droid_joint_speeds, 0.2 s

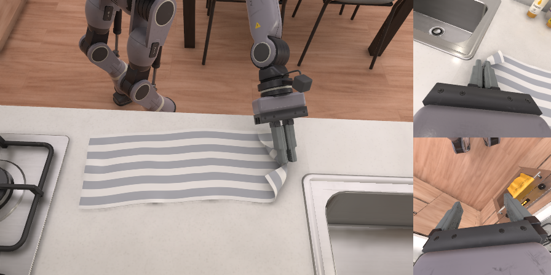R joints 114 7 -79 91 -66 103 -90, 341 12 605, 0 0 -100, 0 100 0, 94. L joints 52 109 -99 62 -13 -1 -41, 197 913 412, 44 73 -52, 86 -52 0, 8. Torso joints 374. Camera 533 1007 972, -38 -36 -85, -73 69 3

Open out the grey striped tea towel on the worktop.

[0.00, 0.00, 0.00, 0.00, 0.00, 0.00, 0.00, 0.00, 0.10, 0.05, -0.07, 0.02, -0.02, 0.02, -0.02, 0.77, 0.000]
